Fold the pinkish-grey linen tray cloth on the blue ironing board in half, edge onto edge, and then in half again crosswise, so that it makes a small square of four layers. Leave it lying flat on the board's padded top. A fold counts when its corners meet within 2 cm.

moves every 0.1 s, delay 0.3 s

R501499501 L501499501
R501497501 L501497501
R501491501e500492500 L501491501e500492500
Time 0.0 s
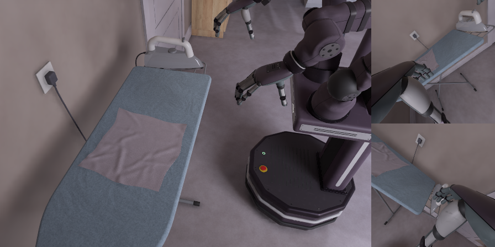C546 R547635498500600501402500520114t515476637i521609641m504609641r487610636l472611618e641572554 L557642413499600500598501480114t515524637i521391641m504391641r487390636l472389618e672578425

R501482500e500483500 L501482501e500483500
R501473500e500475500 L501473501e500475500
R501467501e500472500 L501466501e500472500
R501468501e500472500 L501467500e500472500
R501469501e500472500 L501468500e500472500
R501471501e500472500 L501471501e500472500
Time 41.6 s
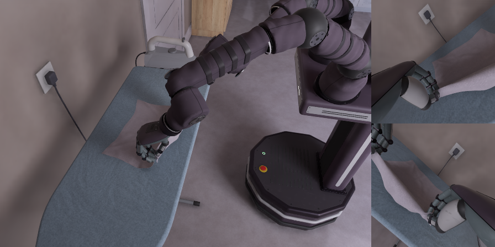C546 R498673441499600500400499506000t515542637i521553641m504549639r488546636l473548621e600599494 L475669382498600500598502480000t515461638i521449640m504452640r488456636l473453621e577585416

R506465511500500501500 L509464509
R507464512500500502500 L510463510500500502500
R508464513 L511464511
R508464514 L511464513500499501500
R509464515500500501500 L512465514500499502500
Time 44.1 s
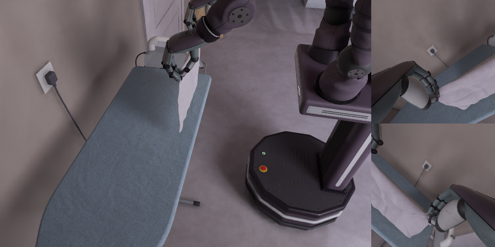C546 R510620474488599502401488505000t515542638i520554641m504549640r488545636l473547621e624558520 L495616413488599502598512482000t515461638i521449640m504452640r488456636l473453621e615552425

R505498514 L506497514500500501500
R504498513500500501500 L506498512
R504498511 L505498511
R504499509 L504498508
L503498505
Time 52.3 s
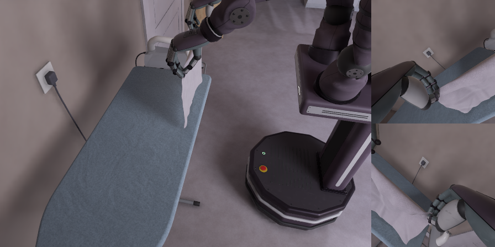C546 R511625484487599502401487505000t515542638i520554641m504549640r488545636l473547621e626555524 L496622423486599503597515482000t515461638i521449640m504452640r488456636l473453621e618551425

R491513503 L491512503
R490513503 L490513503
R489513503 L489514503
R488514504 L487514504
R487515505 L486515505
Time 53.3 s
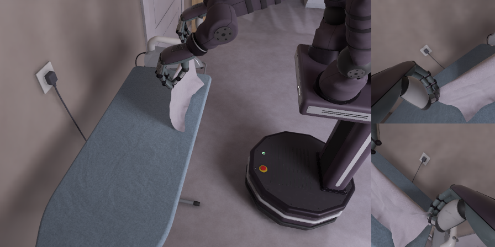C546 R502637486487599502401487505000t515542638i520554641m504549640r488545636l473547621e618560521 L487633425486599503597514482000t515461638i521449640m504452640r488456636l473453621e607555428

R481518505 L481517505
R481517505 L481518505
R481518506 L481518505
R481518506500499501500 L481519505
R481518506 L481519505
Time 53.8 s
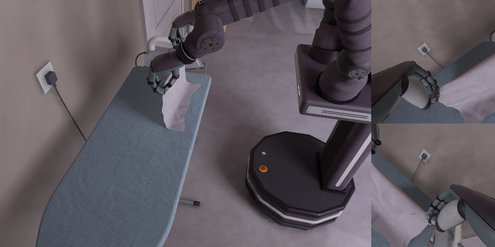C546 R494644488487599502401487505000t515542638i520554641m504549640r488545636l473547621e611566520 L480641426486599503597514482000t515461638i521449640m504452640r488456636l473453621e598559430

R481518505 L481518505
R481517505 L481517505
R482517505 L482517505
R482517506 L483516505
R483516506 L483516505
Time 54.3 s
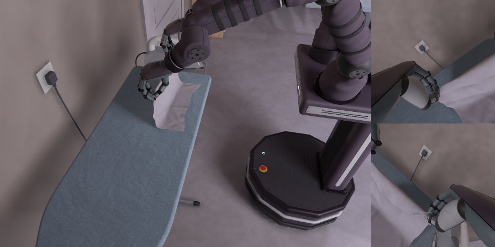C546 R486652490487599502401487504000t515542638i520554641m504549640r488545636l473547621e604573519 L471649428486599503597514482000t515461638i521449640m504452640r488456636l473453621e589565432

R484516506 L484515505e481517508
R485514505 L485514505
R486513505 L487513504
R488512504 L488511504
R490510504 L490510503
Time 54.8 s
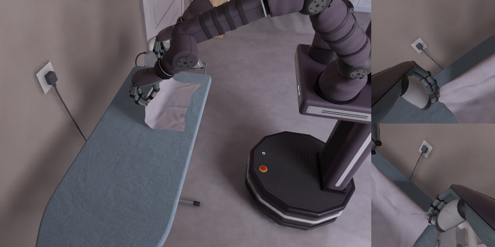C546 R478659492487599502401487504000t515542638i520554641m504549640r488545636l473547621e597581519 L463656430486599503597514482000t515461638i521449640m504452640r488456636l473453621e581572433

hold
R497502502 L498503501
hold
hold
hold
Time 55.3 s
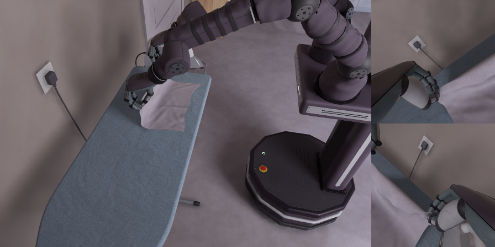C546 R472664493487599502401487504000t515542638i520554641m504549640r488545636l473547621e592587519 L458662431486599503597514482000t515461638i521449640m504452640r488456636l473453621e575577435

hold
hold
hold
L501498501
hold
hold
hold
hold
R502499501
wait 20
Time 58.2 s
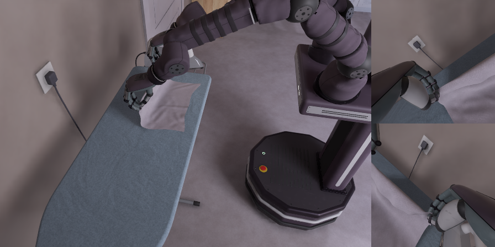C546 R472665493486599502401486504000t515542638i520554641m504549640r488545636l473547621e592588519 L458662431486599503597515482000t515461638i521449640m504452640r488456636l473453621e575577435

R504498501500500499500 L504498500
R507497500 L506497500499500499500
R510496500500501498500 L509496500
R512496500500501498500 L511496500499500498500
R513497500500501497500 L512497500499500497500
R514497500499500497500 L514498500499500496500
R516497500499500496500 L515498500499500496500
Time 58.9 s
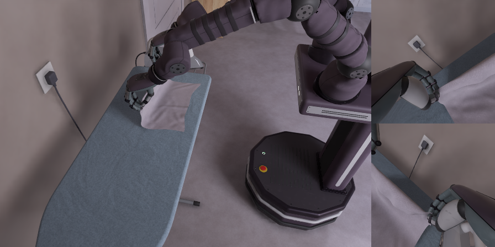C546 R473664493488599502401488504000t515542638i520554641m504549640r488545636l473547621e593587519 L459661431486599503597514482000t515461638i521449640m504452640r488456636l473453621e576576435

R517498500499500496500 L516498499499500496500
R518498499500501496500 L517499499499501496500
R519500500500501496500 L517500500499501496500
R520502500500501496500 L518501500499501496500
R520502500499501495500 L518502500499500495500
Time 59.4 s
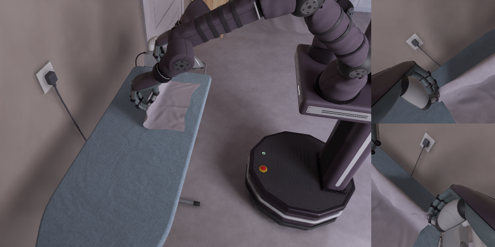C546 R479664492492600501400492505000t515542638i520554641m504549640r488545636l473547621e595583520 L465661430491600501598509482000t515461638i521449640m504452640r488456636l473453621e578573436

R520504500499501495500 L519504499499500495500
R520505500499500495500 L518505499499501495500
R520506500500500495500 L518505499499501495500
R520505500500500495500 L518505500499501495500
R520506499500501495500 L518506500499500495500
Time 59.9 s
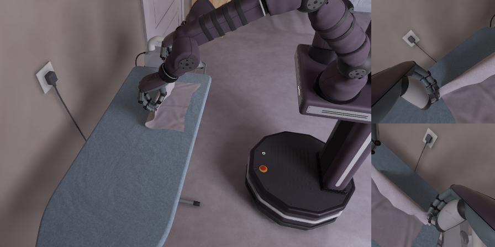C546 R487665492498600500400498507000t515542638i520554641m504549640r488545636l473547621e598579521 L472662430497600500598503481000t515461638i521449640m504452640r488456636l473453621e581571436

R519506500500501495500 L518507499498500495500
R518507499500501495500 L517507499498500496500
R517507499499500496500 L516507500499501496500
R517507499499500496500 L514506500499501496500
R516506500499501497500 L514507499499501496500
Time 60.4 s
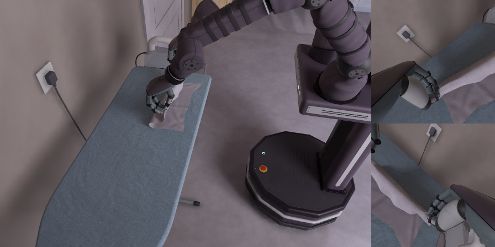C546 R495667491505600500400505507000t515542638i520554641m504549640r488545636l473547621e600576522 L479665430504600499598496480000t515461638i521449640m504452640r488456636l473453621e583569436

R514506500500501497500 L513506499499500497500
R512505500500501497500 L512505499499500497500
R510504500500500497500 L511504499
R509503500 L509503500499500498500
L506502500
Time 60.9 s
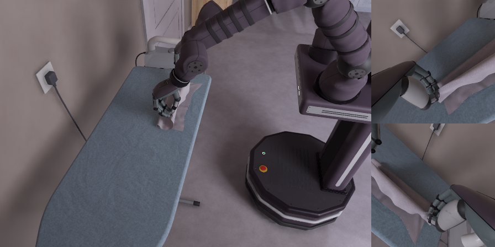C546 R502670491511599499401511508000t515542638i520554641m504549640r488545636l473547621e601574522 L485669429510599497597490479000t515461638i521449640m504452640r488456636l473453621e584568437

R504500501500500499500
hold
hold
hold
hold
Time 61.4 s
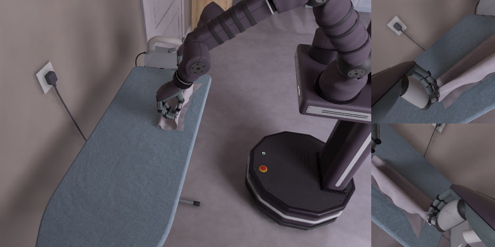C546 R505672490513599499401513508000t515542638i520554641m504549640r488545636l473547621e602574522 L488670429512599496597487479000t515461638i521449640m504452640r488456636l473453621e585567437

hold
hold
hold
hold
hold
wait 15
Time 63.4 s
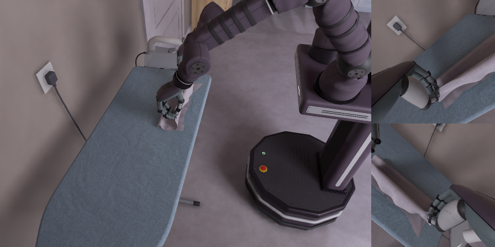C546 R505672490514599499401514508000t515542638i520554641m504549640r488545636l473547621e602574523 L488670429512599496597487479000t515461638i521449640m504452640r488456636l473453621e584567437

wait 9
R500498501500500501500 L500497501
R498497501 L498495501501500501500
R495495502500500502500 L494493502
R492494502500500503500 L491492502501500503500
R488493503500500504500 L488491503501501504500
R485492503501500505500 L485490502501500504500
R482491504501500505500 L481489503501500505500
R479492504501500505500 L478489504501500505500
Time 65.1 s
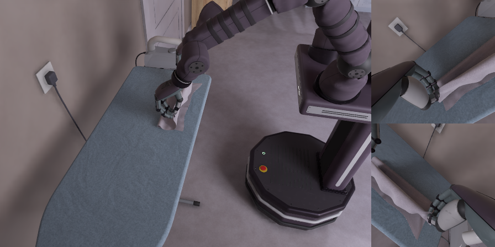C546 R503671491512599499401512508000t515542638i520554641m504549640r488545636l473547621e601574522 L486669429511599497597488479000t515461638i521449640m504452640r488456636l473453621e584567437

R477493504500500506500 L476490504501500506500
R476494504500500506500 L474492503502500505500
R475495504500500506500e488514501 L474494503502500505500
R476496504500500505500e487516501 L474494503502500505500
R478498504500500505500e488516501 L476496504501500505500
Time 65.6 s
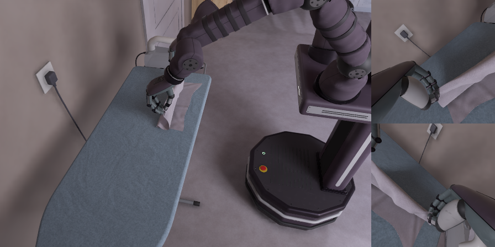C546 R494668492506600500400506508000t515542638i520554641m504549640r488545636l473547621e599577521 L477665430505600499598495479000t515461638i521449640m504452640r488456636l473453621e582570436

R481498503500500505500 L479496503501500504500
R486499502 L484498503500500503500
R490499502 L489498502500500503500
L496500501
R500501502500500501500 L501501500
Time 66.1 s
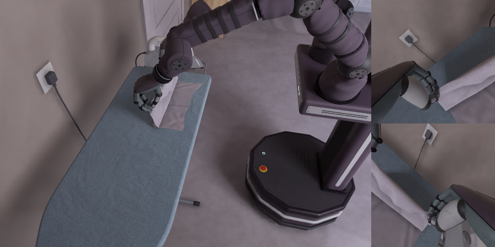C546 R484667493499600500400499508000t515542638i520554641m504549640r488545636l473547621e595582521 L466664431498600501598502479000t515461638i521449640m504452640r488456636l473453621e577575436

R505502500 L506503499500500500500
R509504500 L508505499
R512506499500500500500 L511507499
R513508499500500499500 L513508499500501499500
R516509499 L516509498
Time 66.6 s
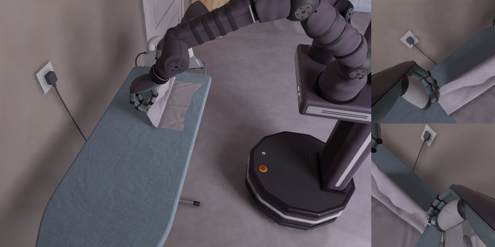C546 R481668493497600500400497508000t515542638i520554641m504549640r488545636l473547621e594584521 L464664431496600501598504478000t515461638i521449640m504452640r488456636l473453621e575577436

R517510498 L517509497
R519510498500500499500 L518510497499500499500
R520509498 L520510497
R521509498500501498500 L520509498499500498500
R521508497 L520508498
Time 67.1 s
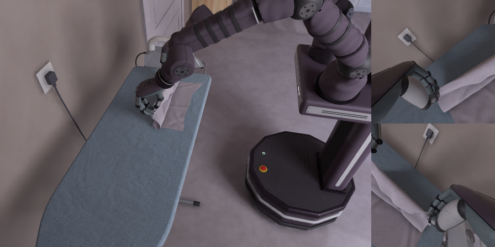C546 R486671492498600500400498508000t515542638i520554641m504549640r488545636l473547621e597581519 L469668431497600501597503478000t515461638i521449640m504452640r488456636l473453621e577575435

R520507497 L519506498
R519506497500500499500 L518506498500500499500
R518505498500500499500 L517504498500500499500
R517503498500500499500 L516503498
R515502499 L514503498500500499500
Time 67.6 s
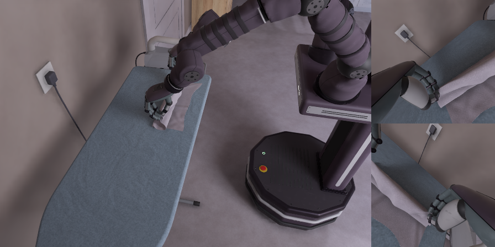C546 R494675491499600501400499509000t515542638i520554641m504549640r488545636l473547621e601578515 L476672429499600500597501478000t515461638i521449640m504452640r488456636l473453621e581572433

R513501499500500499500 L512502499
R510501499 L509500499500500499500
R508501500500500499500 L507500500
hold
hold
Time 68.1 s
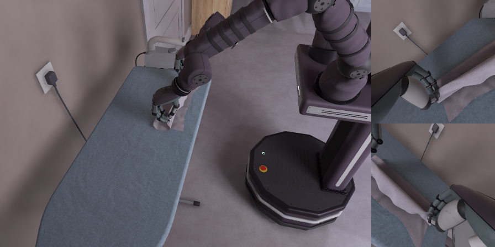C546 R500677490501600500400501509000t515542638i520554641m504549640r488545636l473547621e605575513 L482674428500600500598500478000t515461638i521449640m504452640r488456636l473453621e583570432

hold
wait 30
R500497501 L500496501
R498495501 L498494501
R494491502 L494491502
R490488503 L490488502
